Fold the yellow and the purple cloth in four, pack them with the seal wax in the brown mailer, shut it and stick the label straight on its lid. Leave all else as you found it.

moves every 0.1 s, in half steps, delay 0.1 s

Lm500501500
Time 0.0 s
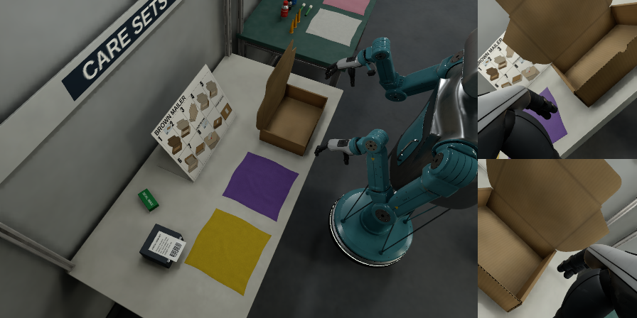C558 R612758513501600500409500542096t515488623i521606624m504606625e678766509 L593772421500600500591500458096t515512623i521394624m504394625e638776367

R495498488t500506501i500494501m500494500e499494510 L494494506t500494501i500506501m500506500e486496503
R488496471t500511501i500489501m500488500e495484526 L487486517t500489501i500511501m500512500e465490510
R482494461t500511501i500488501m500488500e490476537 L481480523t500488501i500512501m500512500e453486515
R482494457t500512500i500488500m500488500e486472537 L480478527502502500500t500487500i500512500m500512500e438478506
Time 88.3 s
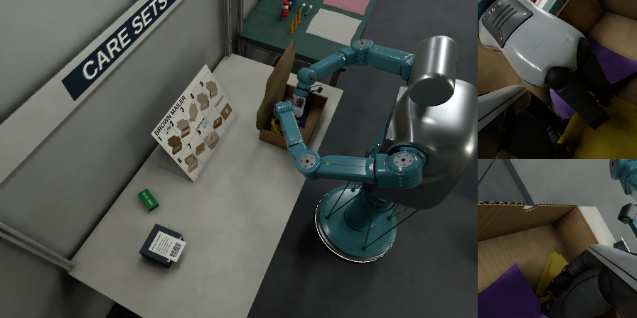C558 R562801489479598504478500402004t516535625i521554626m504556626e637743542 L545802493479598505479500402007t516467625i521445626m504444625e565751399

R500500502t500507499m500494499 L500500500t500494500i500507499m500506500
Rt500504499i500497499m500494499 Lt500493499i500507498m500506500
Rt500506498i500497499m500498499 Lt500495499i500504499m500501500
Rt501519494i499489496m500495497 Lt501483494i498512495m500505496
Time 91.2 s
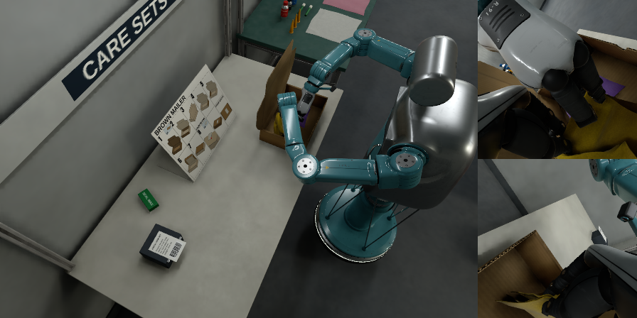C558 R564777476477597511457501410000t514535625i522550626m501551625e633730543 L547777483477597510459500409000t515461625i522449626m503453624e558741388

R499458478500500502500 L499456482
R499480490 L500478492
hold
hold
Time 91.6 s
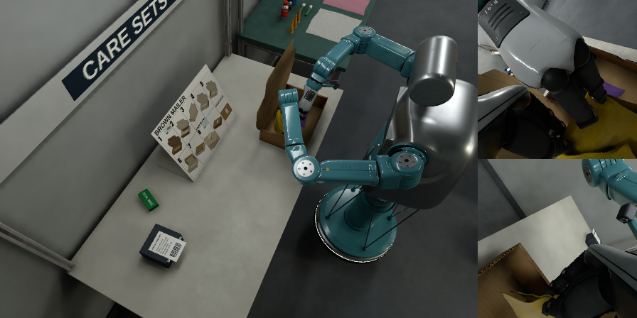C558 R563768472476596512457501410000t514535625i522550626m501551625e631726541 L547768479476597511458500409000t515461625i522449626m503453624e557737385

hold
hold
hold
hold
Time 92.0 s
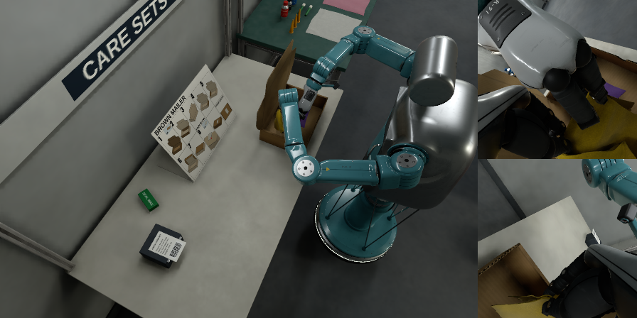C558 R563768472476596512457501410000t514535625i522550626m501551625e631726541 L547768479477597511458500409000t515461625i522449626m503453624e557737385

hold
hold
hold
hold
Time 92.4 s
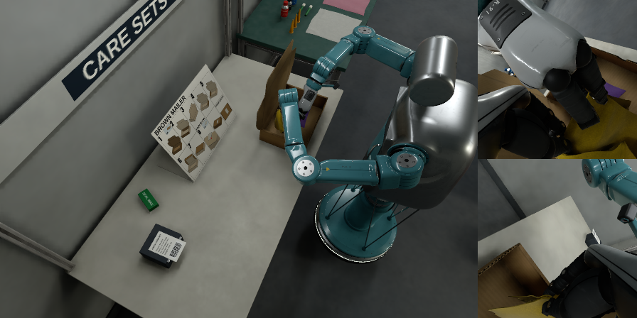C558 R563768472476596512457501410000t514535625i522550626m501551625e631726541 L547768479477597511458500409000t515461625i522449626m503453624e557737385

hold
hold
hold
hold
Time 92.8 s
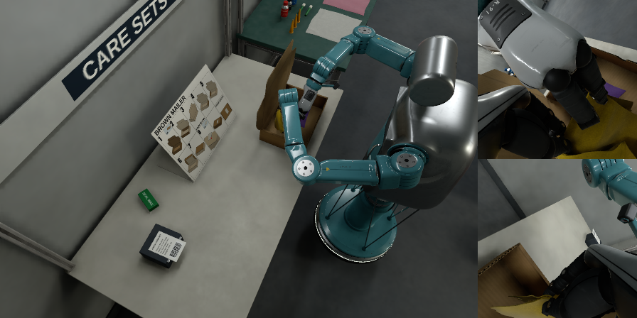C558 R563768472476596512457501410000t514535625i522550626m501551625e631726541 L547768479477597511458500409000t515461625i522449626m503453624e557737385

hold
hold
hold
hold
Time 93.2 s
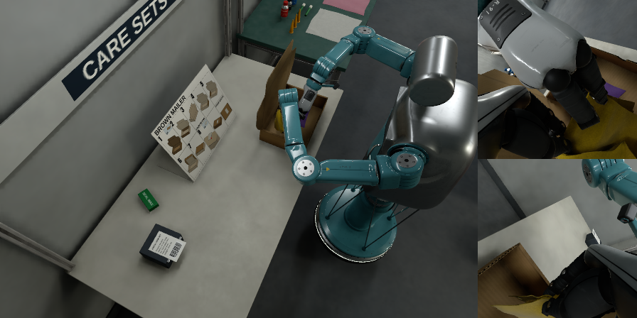C558 R563768472476596512457501410000t514535625i522550626m501551625e631726541 L547768479477597511458500409000t515461625i522449626m503453624e557737385

hold
hold
hold
hold
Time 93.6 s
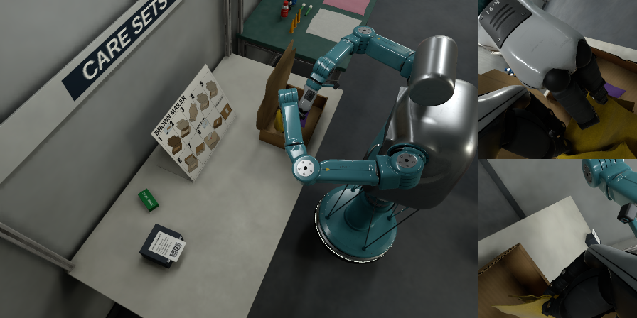C558 R563768472476596512457501410000t514535625i522550626m501551625e631726541 L547768479477597511458500409000t515461625i522449626m503453624e557737385

hold
hold
hold
hold
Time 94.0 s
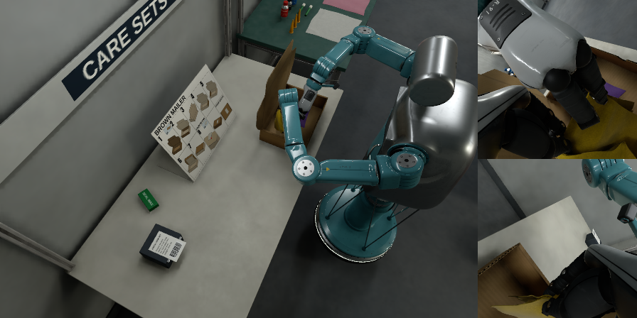C558 R563768472476596512457501410000t514535625i522550626m501551625e631726541 L547768479477597511458500409000t515461625i522449626m503453624e557737385

R506500500498500502500 L502502498498516502500
R508500500496500506500 L506502496498530504500
R510500499494500506500 L506502496498536506500
R508502502494500506500 L504502494498538506500
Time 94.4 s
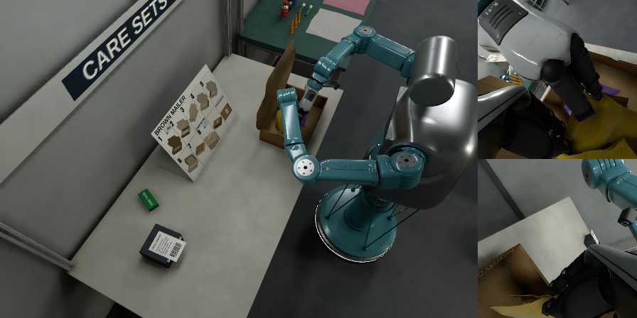C558 R564768472474596511457498410000t514535625i522550626m501551625e632726542 L548768479477596513448499414000t515461625i522449626m503453624e557737386

R508502500494500506500 L504500494498538504500
R510502499494500506500 L504500494498536504500
R510500501494500506500 L506502492498536504500e499490512
R510500501496500504500e515500511 L504502492498534504500
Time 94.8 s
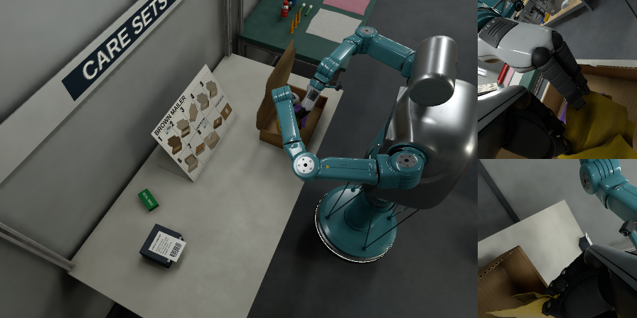C558 R565769472470595507457493410000t514535625i522550626m501551626e635729544 L549768477478596518428496431000t515461625i522449626m503453624e557737389

R506500500498500502500 L502500494498522504500
R504500500 L498500498500510502500
hold
hold
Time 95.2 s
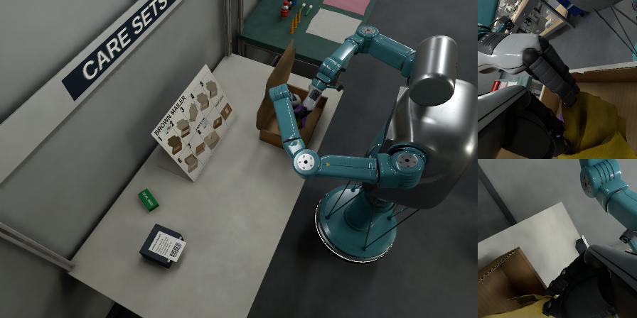C558 R566769471468594505457490410000t513536625i522550625m501552626e636729546 L550768477479595521417494444000t515461625i522449626m503453624e557735390

hold
hold
hold
hold
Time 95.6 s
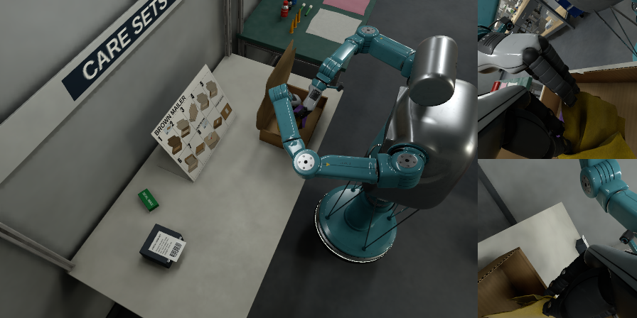C558 R566769471468594505457490410000t513536625i522550625m501552626e637729546 L550768477479595521417495444000t515461625i522449626m503453624e557736390

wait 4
L498500498t504469485i496523489m502507496
L500500498t502476490i497518492m501505497
Lt502481493i497515494m501504498
L500502498t501484495i498513495m500503499
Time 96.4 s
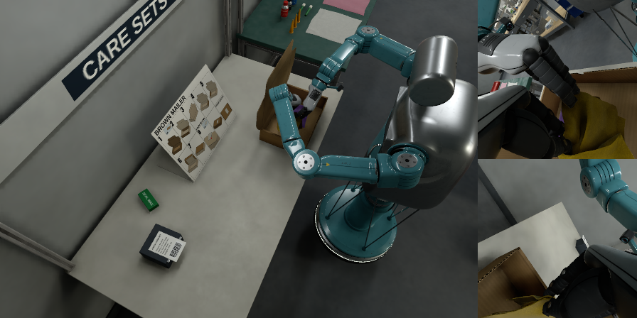C558 R566769471468594505457490410000t513536625i522550625m501552626e637729546 L550768476479595521417495444000t515461625i522449626m505452624e557736390

Lt501487496i500512496m500502500
Lt501488496i502511496m500501499
Lt500489496i499510496
Lt500489497i498509497m500502499
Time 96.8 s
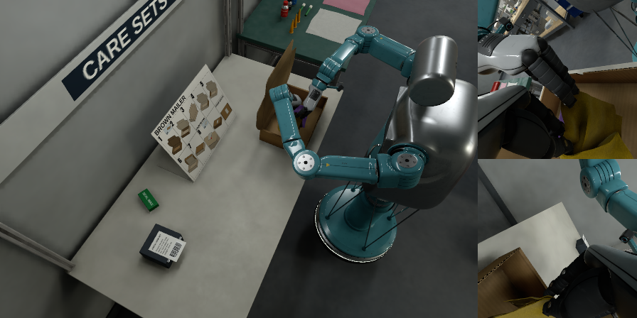C558 R566769471468595505457490410000t513536625i522550625m501552626e637729546 L551768476479595521417494444000t516462625i522449626m504452625e557736390

Lt500490497i498508497
Lm500501500
Lt500491497i499508497
hold
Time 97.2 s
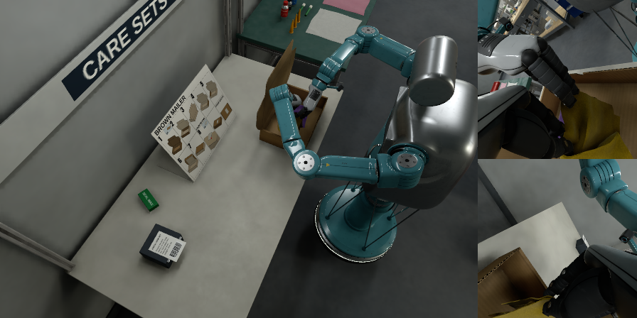C558 R566769471468595505457490410000t513536625i522550625m501552626e637729546 L551768476479595521417494444000t516463625i522449626m504452625e557736390

Li499507498
hold
hold
hold
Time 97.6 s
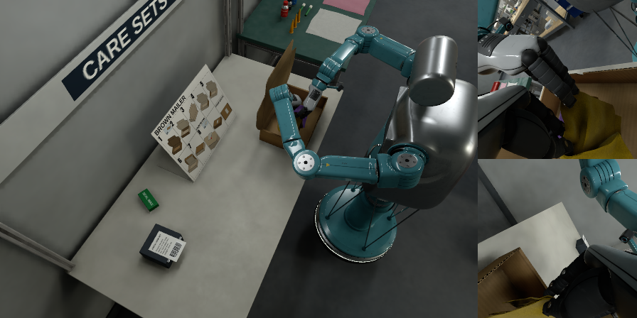C558 R566769471468595505457490410000t513536625i522550625m501552626e637729546 L551768476479595521417494444000t516463625i522449626m504452625e557736390

R487508489 L487508489496486500500t500484495i498512495m500504498
R479520479498502500500 L477516481494472500500t502474489i497519491m501507496
R481532483 L479528487494466500500t503465483i495525487m501510494
R490538497 L488536503496468502500
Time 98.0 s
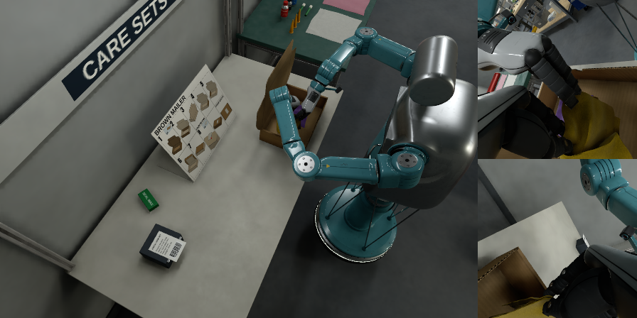C558 R564771469468595505457490410000t513536625i522550625m501552626e634730544 L548770474477596517423493436000t516461625i522449626m504452625e557736387

R501544514500500498500 L501546518496472504500i496526487
R509552524 L512554529494476504500
R514556531498500500500 L518556537494478502500
R518558537498500502500 L520556543496478504500
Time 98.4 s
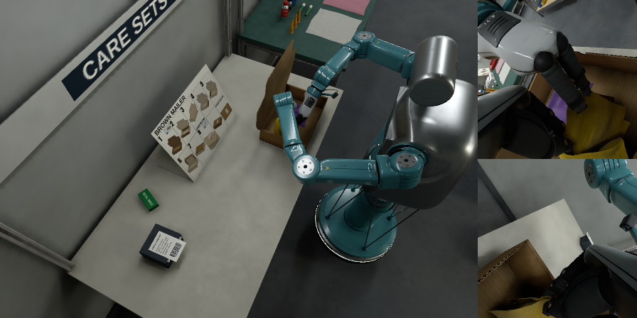C558 R564780471469595504457490411000t513536625i522550625m501552626e636735544 L548779477473596508438489422000t516461625i523449626m507452625e558740388

R520556541496500502500 L521556545494482506500
R520554541492500504500 L522556543494486506500
R522550541490500505500e547516521 L520554543492486504500
R522544541490500505500 L520548543492488504500
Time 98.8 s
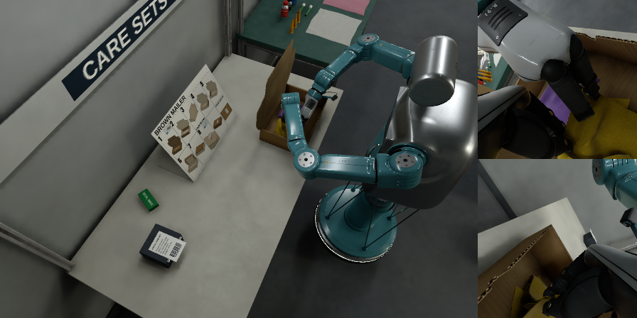C558 R568792479467594501457486411000t513536625i522550626m501552626e645741548 L552791485469595500450484415000t516461625i523449626m507453624e561744396

R520536539492500504500 L518538541494490506500
R518530537492500504500 L516528537494490506500
R509518524 L511516523
hold
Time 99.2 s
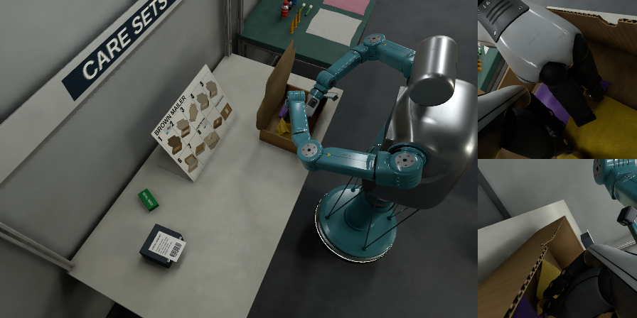C558 R572800487464593495458479412000t513536625i522550626m501552626e654743552 L556800494466594492458477412000t516461625i523449626m507453624e566746407

hold
hold
hold
L500498500t503467484i496523488m498508495
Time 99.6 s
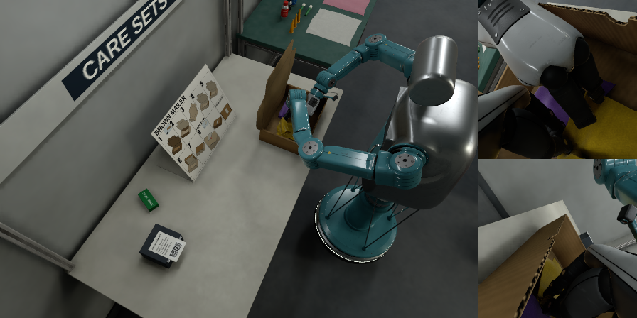C558 R572801488463593494458478412000t513536625i522550626m501552626e655744552 L556801495465593491459477412000t516461625i523449626m507453624e567746408

Lt501482491i498508496m497499498
L498496500t499506499i499489500m498485501
L500492500t499519500i499479500m498477503
L498478500t499523501i499479500m498480501
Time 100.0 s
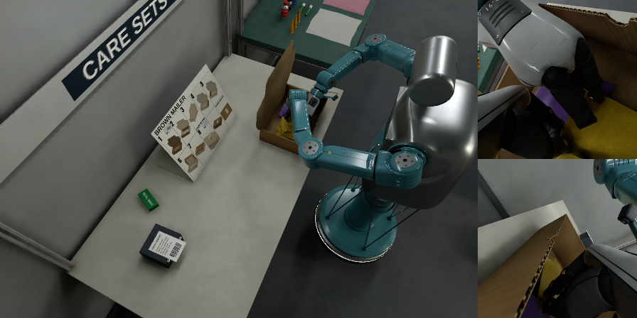C558 R572801488463593494458478412000t513536625i522550626m501552626e655744552 L556800495465593492459477412000t516461624i522446626m506449624e566746408

L496466500t499517500i499484499m498485500e490478499
L494456496502496498500t500506500i500494499m499493499e488474493
L491454488504492494500
L484460471509482485500
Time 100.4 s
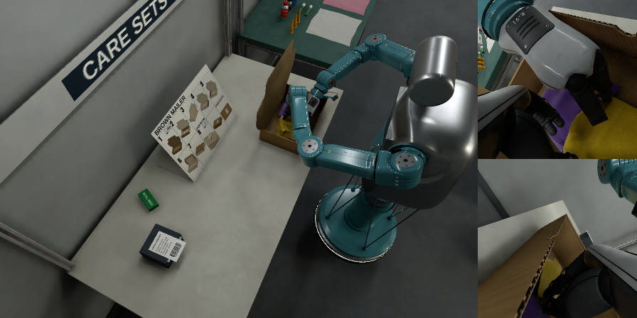C558 R572801488463593494458478412000t513536625i522550626m501552626e655744552 L555794494466594492460477411040t515481624i521425625m504426625e565743408

L481474453513472479500
L483484443515466475500
L487490441515466475500
L492502438515466475500
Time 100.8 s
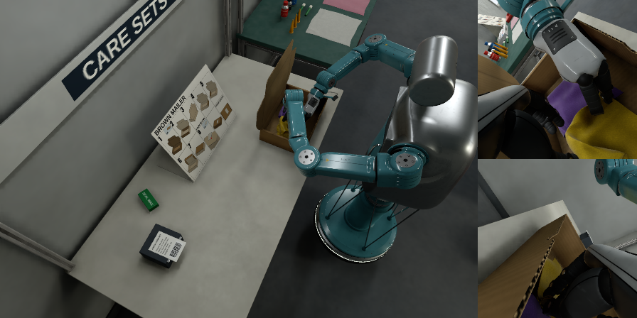C558 R572801488463593494458478412000t513536625i522550626m501552626e655744552 L553787486480598495475490404040t515481625i521425625m504425625e561744395

L497512442513470477500
L500512464509482483500
L501504488
hold
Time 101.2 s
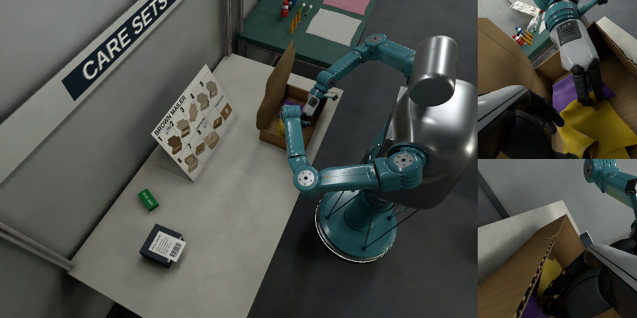C558 R572801488463593494458478412000t513536625i522550626m501552626e655744552 L552789475496600502494502400040t515481625i521425625m504425625e560749380

L500500500498500500500
hold
L502504502t500502500i500498500m500498500
L508520506496506500500t500505500i500495500m500495500
